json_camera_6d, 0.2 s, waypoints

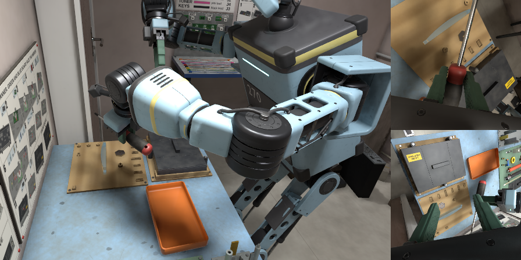R -110 -204 891, 7 100 -3, 28 -5 -96, 54. L -187 13 787, -20 56 81, 56 -61 56, 27. Base. Camera 1399, 9 -87 -48
{"right": {"position": [-0.110, -0.204, 0.891], "rotation": [0.959, -0.054, 0.279, 0.277, -0.052, -0.960], "gripper": 0.054}, "left": {"position": [-0.187, 0.013, 0.787], "rotation": [-0.804, -0.563, 0.192, 0.562, -0.612, 0.557], "gripper": 0.027}, "base": [0.000, 0.000, 0.000]}

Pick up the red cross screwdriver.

{"right": {"position": [-0.110, -0.204, 0.891], "rotation": [0.959, -0.054, 0.279, 0.276, -0.051, -0.960], "gripper": 0.054}, "left": {"position": [-0.175, -0.001, 0.800], "rotation": [-0.941, -0.336, -0.038, 0.265, -0.803, 0.533], "gripper": 0.000}, "base": [0.000, 0.000, 0.000]}
